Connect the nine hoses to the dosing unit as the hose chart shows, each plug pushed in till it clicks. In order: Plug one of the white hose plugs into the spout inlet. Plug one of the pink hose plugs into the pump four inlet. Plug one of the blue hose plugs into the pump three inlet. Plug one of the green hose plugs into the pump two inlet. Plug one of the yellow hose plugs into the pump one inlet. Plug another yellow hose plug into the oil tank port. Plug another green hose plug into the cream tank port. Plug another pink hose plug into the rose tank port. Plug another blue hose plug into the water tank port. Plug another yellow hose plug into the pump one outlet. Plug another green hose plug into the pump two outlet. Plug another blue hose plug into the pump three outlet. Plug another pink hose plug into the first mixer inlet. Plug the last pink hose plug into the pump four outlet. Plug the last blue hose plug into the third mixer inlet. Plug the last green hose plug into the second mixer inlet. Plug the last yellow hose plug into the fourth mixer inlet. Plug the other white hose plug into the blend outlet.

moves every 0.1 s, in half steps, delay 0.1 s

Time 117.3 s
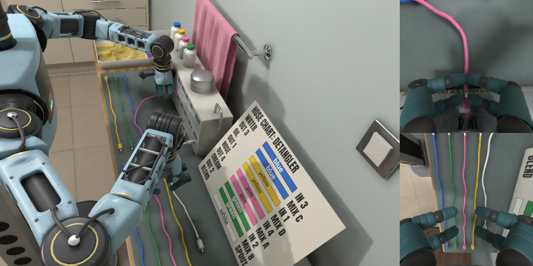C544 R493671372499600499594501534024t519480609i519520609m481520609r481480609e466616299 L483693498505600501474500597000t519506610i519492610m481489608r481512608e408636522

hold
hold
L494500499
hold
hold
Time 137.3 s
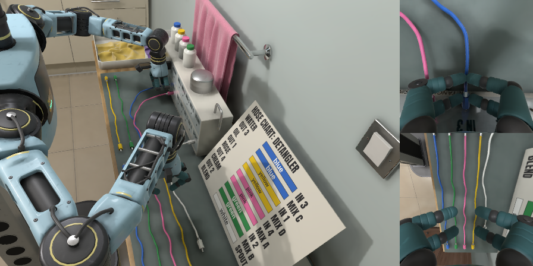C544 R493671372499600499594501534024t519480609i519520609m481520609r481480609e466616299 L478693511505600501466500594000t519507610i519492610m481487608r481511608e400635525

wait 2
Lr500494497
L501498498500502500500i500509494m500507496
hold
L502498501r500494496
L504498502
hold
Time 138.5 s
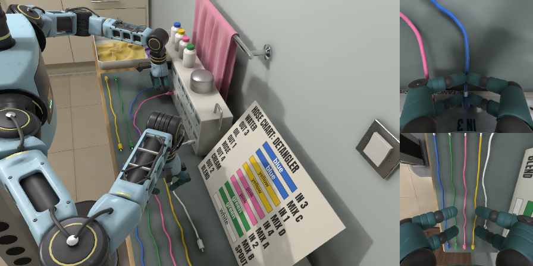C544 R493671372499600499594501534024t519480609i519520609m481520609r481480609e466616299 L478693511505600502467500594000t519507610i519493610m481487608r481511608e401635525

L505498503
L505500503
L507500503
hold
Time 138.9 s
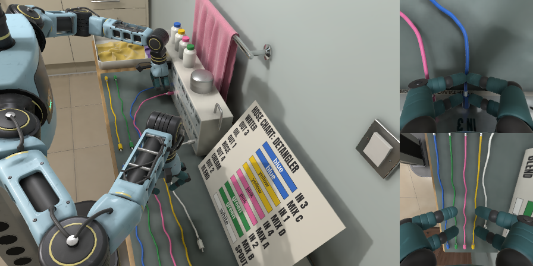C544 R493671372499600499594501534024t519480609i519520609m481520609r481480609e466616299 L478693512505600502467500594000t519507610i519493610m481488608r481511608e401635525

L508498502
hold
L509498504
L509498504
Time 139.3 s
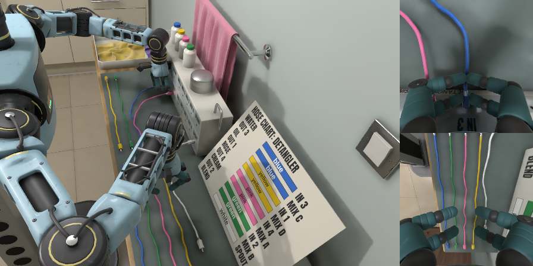C544 R493671372499600499594501534024t519480609i519520609m481520609r481480609e466616299 L478693512505600502467500594000t519507610i519493610m481488608r481511608e401635524

L510498503
L510498503
hold
L500500500
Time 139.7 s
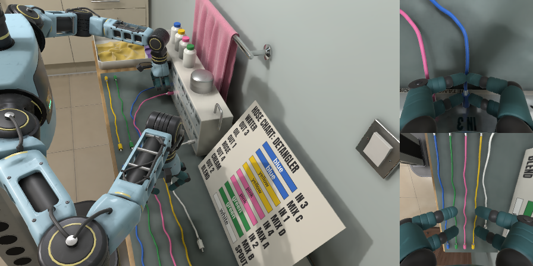C544 R493671372499600499594501534024t519480609i519520609m481520609r481480609e466616299 L479693512505600502467500594000t519507610i519493610m481488608r481511608e402635524

Li500508494m500506496r500495497
Lt500496497i500506496m500503498r500497499
hold
Lm500504498
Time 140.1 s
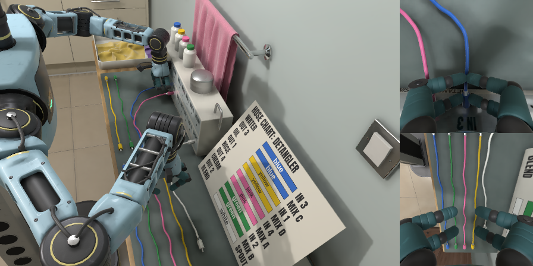C544 R493671372499600499594501534024t519480609i519520609m481520609r481480609e466616299 L479693512505600502467500594000t519507610i519492610m481488608r481511608e401635524

Li500507495r500496498
Lt500495496i500508494m500505497r500495497
Lt500494496m500506497
Lt500494495i500509493m500507496r500494496
hold
L500502500r500493496
Lt500496497i500506496m500504498r500496499
L502502501i500505496m500503498r500497499
L504502502
Li500506495m500504498
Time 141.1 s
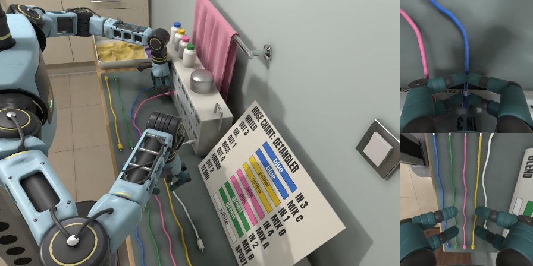C544 R493671372499600499594501534024t519480609i519520609m481520609r481480609e466616299 L479693512505600502467500594000t519507610i519492610m481488608r481511608e401635524

L506502501t500495497i500507495r500496498
Lt500495496m500505497r500495497
L508502502i500508494m500506497
Lt500494496i500509494r500494497
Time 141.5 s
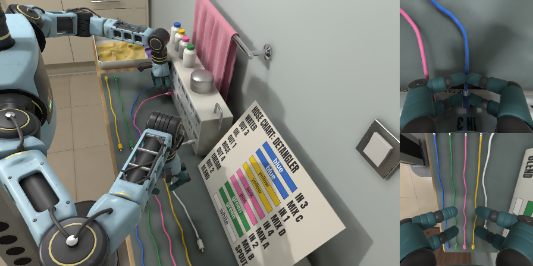C544 R493671372499600499594501534024t519480609i519520609m481520609r481480609e466616299 L479693512505600502467500594000t519507610i519492610m481488608r481511608e402635524

L510502503t500494495i500509493m500507496
Lt500493495i500510493r500493496
L510502503i500510492m500508495
L512502503t500493494i500511491r500492495
Lt500492494m500509494
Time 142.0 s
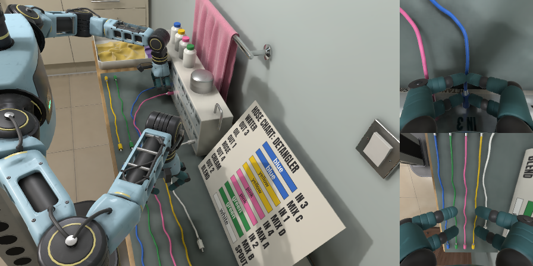C544 R493671372499600499594501534024t519480609i519520609m481520609r481480609e466616299 L479693512505600502467500594000t519506610i519493610m481488607r481510607e402636524

L512500503i500512490r500491494
L513500504m500510494
L515502505t500494495i500509493m500507496r500494497
Lt500496497i500506496m500503499r500497499
L502502501i500505496r500498499
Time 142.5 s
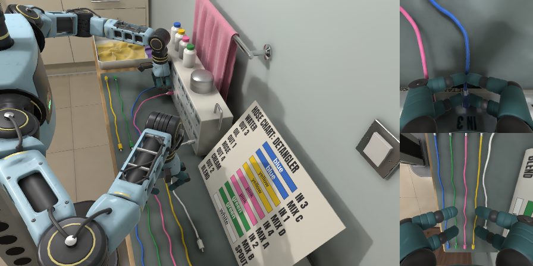C544 R493671372499600499594501534024t519480609i519520609m481520609r481480609e466616299 L479693512505600502467500594000t519506610i519493610m481488607r481510607e402636524

hold
L502502501m500503499r500497499
Li500506496
Lm500504499r500496499
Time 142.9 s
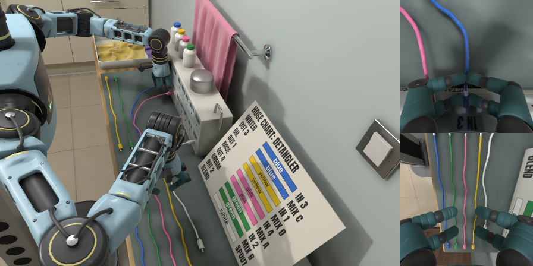C544 R493671372499600499594501534024t519480609i519520609m481520609r481480609e466616299 L479693512505600502467500594000t519506610i519492610m481488607r481511607e402635524

Li500507495m500504498
L502502501t500495496i500508494m500505497r500495498
L498502499m500506497r500494497
L495502497t500494496i500509494
L492502498
L490500497t500496497i500506496m500503499r500497499
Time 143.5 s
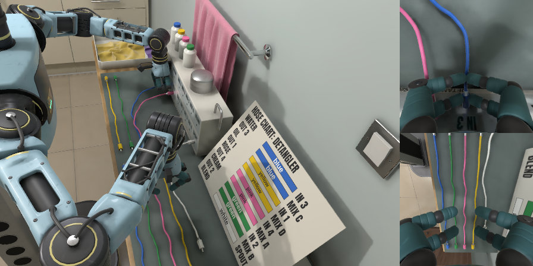C544 R493671372499600499594501534024t519480609i519520609m481520609r481480609e466616299 L479693512505600502467500594000t519506610i519493610m481488607r481511607e402635524

hold
hold
L495502497
hold
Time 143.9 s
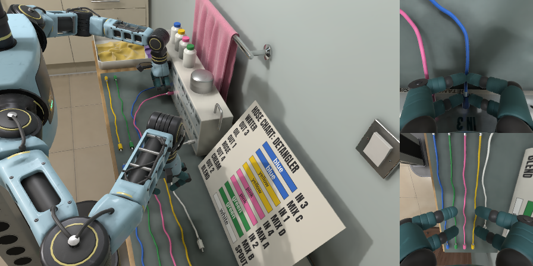C544 R493671372499600499594501534024t519480609i519520609m481520609r481480609e466616299 L479693512505600502467500594000t519507610i519492610m481488608r481511607e401635525

hold
L496502498t500498498i500504497m500502499r500499500
Lt500504499i500498498m500498500r500503501
Lt500510499i500490499m500494501r500507502
L496502498t500512499i500488499m500493501r500508502
Lt500509500m500493501r500508501
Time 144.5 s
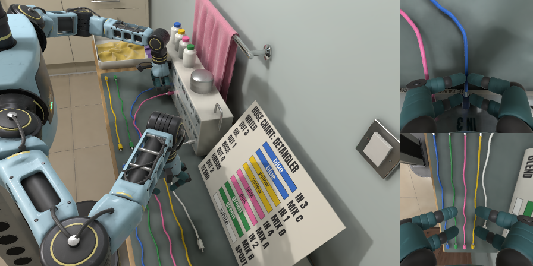C544 R493671372499600499594501534024t519480609i519520609m481520609r481480609e466616299 L478693512505600501467500594004t519511609i519490609m481486608r481513608e401635525

Lm500496501r500504501
Lm500499500
hold
hold
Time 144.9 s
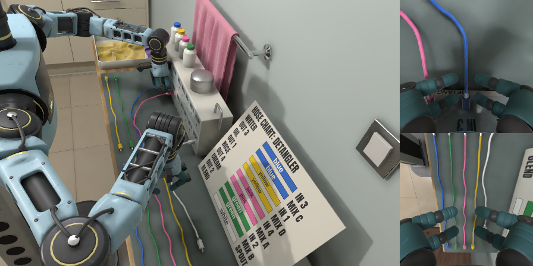C544 R493671372499600499594501534024t519480609i519520609m481520609r481480609e466616299 L478693512504600501467500594023t519519609i519480609m481480609r481520609e401635524

L498488499
L496478498
L496470498
L495470497
L492476498
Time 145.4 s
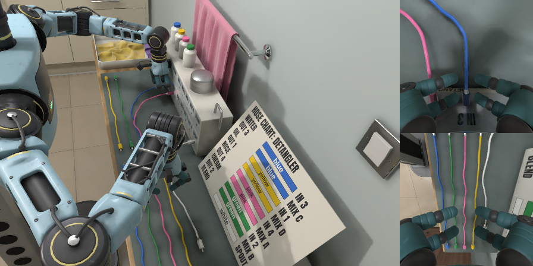C544 R493671372499600499594501534024t519480609i519520609m481520609r481480609e466616299 L478691512505600501467500594023t519519609i519480609m481480609r481520609e401635525

L490480497500498500500
L487484498500496500500
L483486499499494502500
L477488498499488502500
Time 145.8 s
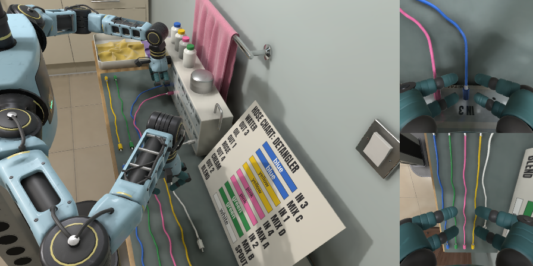C544 R493671372499600499594501534024t519480609i519520609m481520609r481480609e466616299 L477687511505600502466500594023t519519609i519480609m481480609r481520609e400633526

L470488497499484502500
L463490498499478502500
L458490500499472502500
L454492503499468502500
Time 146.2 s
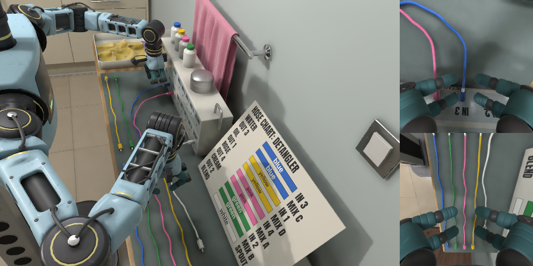C544 R493671372499600499594501534024t519480609i519520609m481520609r481480609e466616299 L472685511504600502458500591023t519519609i519480609m481480609r481520609e396632527

L453494502499466502500
L452498504498464504500
L454500504496464503500
L457500506496462503500
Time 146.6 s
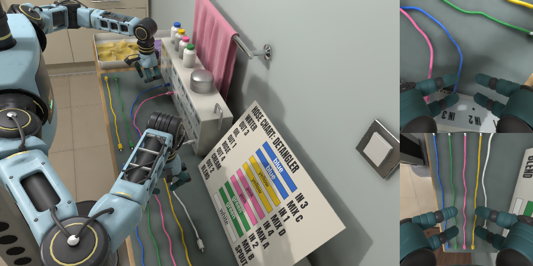C544 R493671372499600499594501534024t519480609i519520609m481520609r481480609e466616299 L465684511503600502441500581023t519519609i519480609m481480609r481520609e389630529

L457500506497462501500
L458502509499460502500
L457504511499458502500
L458504513497456501500
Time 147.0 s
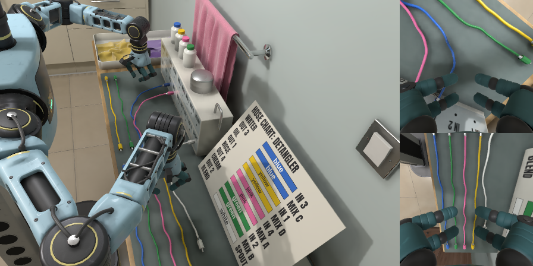C544 R493671372499600499594501534024t519480609i519520609m481520609r481480609e466616299 L457684513502600501424501565023t519519609i519480609m481480609r481520609e383627530

L459504516497454501500
L459504516497454501500
L461506517499454502500
L461506517499456502500
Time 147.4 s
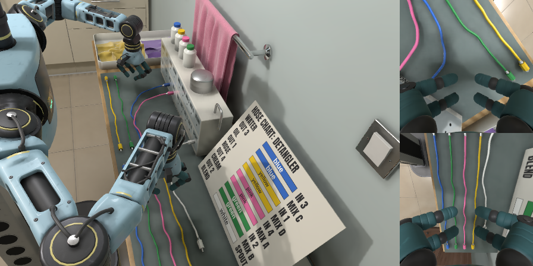C544 R493671372499600499594501534024t519480609i519520609m481520609r481480609e466616299 L450685515501600500409501542023t519519609i519480609m481480609r481520609e376623530

L463504518499458502500
L464504516497460501500
L464504514497460501500
L466506515497464501500
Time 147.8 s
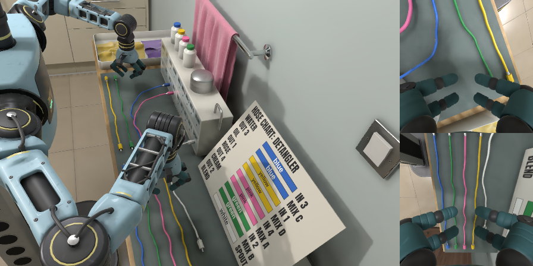C544 R493671372499600499594501534024t519480609i519520609m481520609r481480609e466616299 L444686518500600500402500518023t519519609i519480609m481480609r481520609e370619530

L467506513500466500500
L470506512500470500500
L471504510500472500500
L473506509500474500500
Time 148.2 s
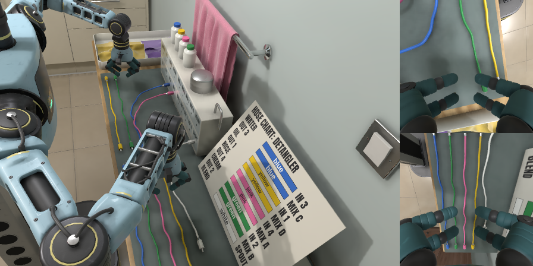C544 R493671372499600499594501534024t519480609i519520609m481520609r481480609e466616299 L439687520500600499400500497023t519519609i519480609m481480609r481520609e365614529

L476506508500478500500
L477508507500480500500
L478510505500482500500
L480512504500484500500
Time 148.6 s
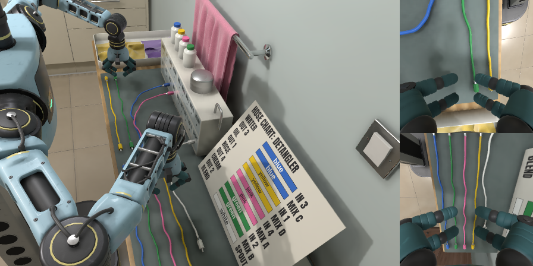C544 R493671372499600499594501534024t519480609i519520609m481520609r481480609e466616299 L434689522501600499402501483023t519519609i519480609m481480609r481520609e362610529

L482510505500486500500
L485508504500488500500
L485508504500488500500
L486508502500490500500
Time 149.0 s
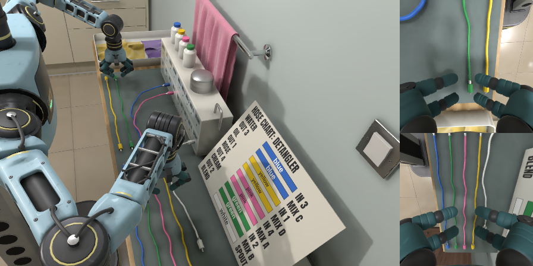C544 R493671372499600499594501534024t519480609i519520609m481520609r481480609e466616299 L431691523501600499403500474023t519519609i519480609m481480609r481520609e360608528

L488506503500490500500
L491504500
hold
hold
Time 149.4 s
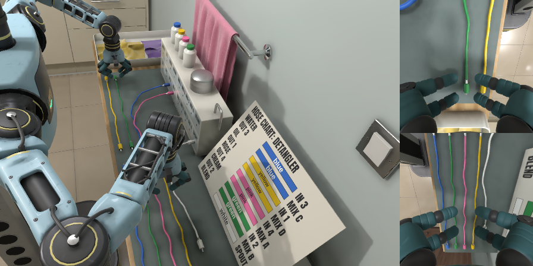C544 R493671372499600499594501534024t519480609i519520609m481520609r481480609e466616299 L430692523501600499405500468023t519519609i519480609m481480609r481520609e359607528

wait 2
L500504500
L500508500
L500512500
L499514497
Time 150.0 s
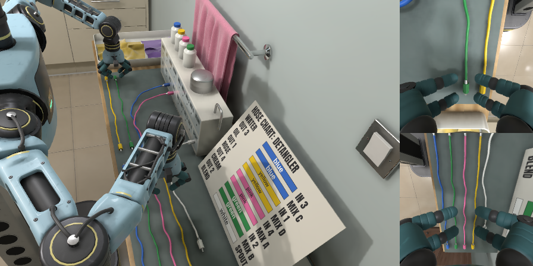C544 R493671372499600499594501534024t519480609i519520609m481520609r481480609e466616299 L429693523501600499405500468023t519519609i519480609m481480609r481520609e359607528

L499514497
L499514497
L498512499
L498512499
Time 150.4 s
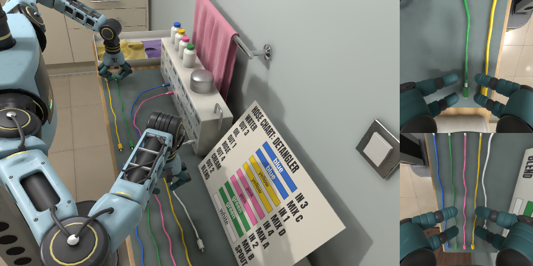C544 R493671372499600499594501534024t519480609i519520609m481520609r481480609e466616299 L430695523501600499405500468023t519519609i519480609m481480609r481520609e360608528

L498514499
L498514499
L498514499500498500500
L498512499
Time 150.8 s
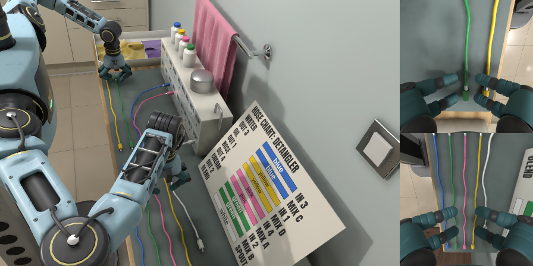C544 R493671372499600499594501534024t519480609i519520609m481520609r481480609e466616299 L429698523501600499405500468023t519519609i519480609m481480609r481520609e361609528

L498512499
L498512499
L498512499
L498508499
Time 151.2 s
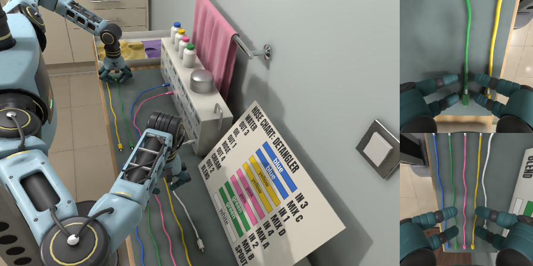C544 R493671372499600499594501534024t519480609i519520609m481520609r481480609e466616299 L429700523501600499406500467023t519519609i519480609m481480609r481520609e361611528

L498506499
L498504499
L498504499
L498504499
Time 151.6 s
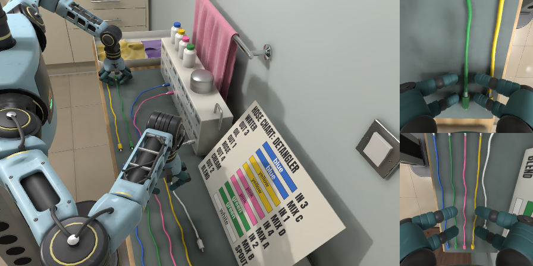C544 R493671372499600499594501534024t519480609i519520609m481520609r481480609e466616299 L429702523501600499406500467023t519519609i519480609m481480609r481520609e362611529

L500506500
L498500499
L498498499
hold
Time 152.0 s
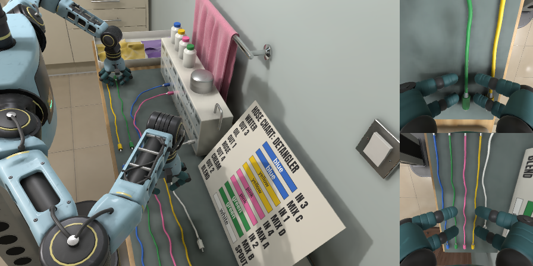C544 R493671372499600499594501534024t519480609i519520609m481520609r481480609e466616299 L429702523500600499406500467023t519519609i519480609m481480609r481519608e362612529

hold
hold
hold
Lt500499500i500501500m500501500r500499500
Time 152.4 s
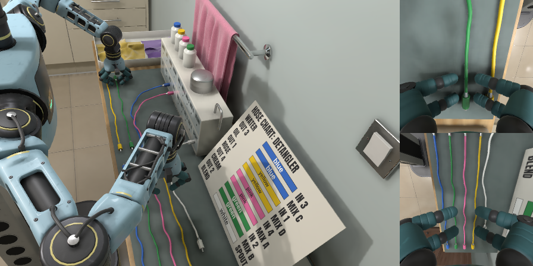C544 R493671372499600499594501534024t519480609i519520609m481520609r481480609e466616299 L429702523500600499406500467023t519519609i519480609m481480609r481519609e362611529

Lt500495500i500505500m500505500r500495500
hold
Lt500495500i500505500m500505500r500495500
Lt500495500i500505500m500505500r500495500
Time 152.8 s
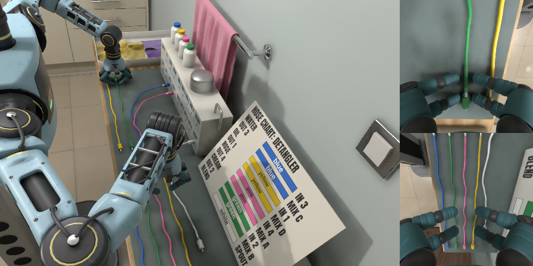C544 R493671372499600499594501534024t519480609i519520609m481520609r481480609e466616299 L429702523500600499406500467016t519516609i519483609m481484609r481516609e362611529

Lt500495500i500505500m500505500r500495500
Lt500495500i500505500m500500501r500498500
Lt500495500i500505500m500499500r500501500
Lt500495500i500505500
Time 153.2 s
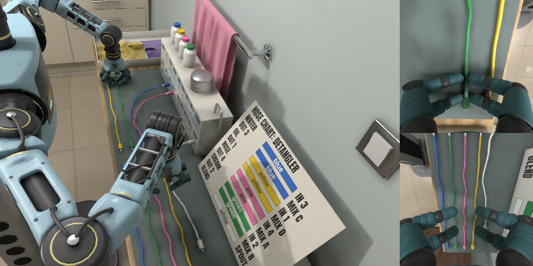C544 R493671372499600499594501534024t519480609i519520609m481520609r481480609e466616299 L429702523501600499406500467005t519510609i519489609m481487610r481513609e362611529

Lt500496500i500505500
Lt500495500i500505500
Lt500494499i500506499
L498502499t500498498i500503498m500503499r500497499
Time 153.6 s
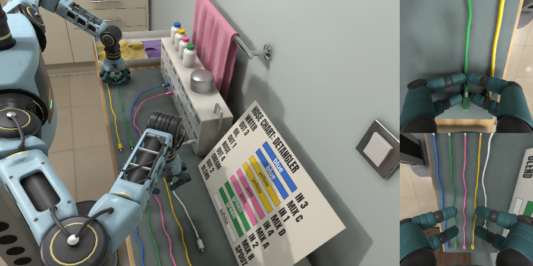C544 R493671372499600499594501534024t519480609i519520609m481520609r481480609e466616299 L429702523501600499406500467000t519506610i519492611m481486609r481514609e362611529

Lt500496496i500506495m500506497r500494497
hold
L498500499i500507495
hold
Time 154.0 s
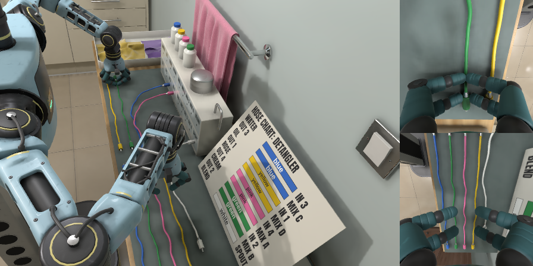C544 R493671372499600499594501534024t519480609i519520609m481520609r481480609e466616299 L429702523501600499406500467000t519506610i519492610m481487609r481512609e362611529

hold
hold
L501502498
hold
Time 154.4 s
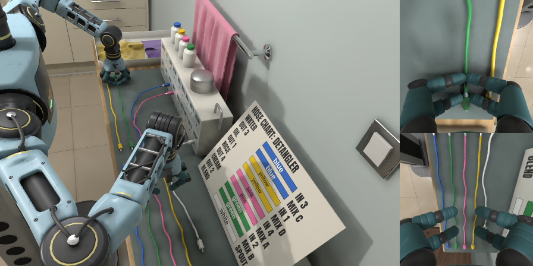C544 R493671372499600499594501534024t519480609i519520609m481520609r481480609e466616299 L429702523501600499406500467000t519506610i519492610m481487609r481512609e362611529

hold
L498498499
L498492499
L499486497
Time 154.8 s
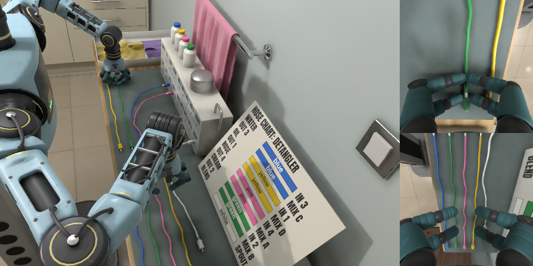C544 R493671372499600499594501534024t519480609i519520609m481520609r481480609e466616299 L429702523501600499406500467000t519506610i519492610m481487609r481512609e362612529

L499480497
L497478496
L497480496
L500482496
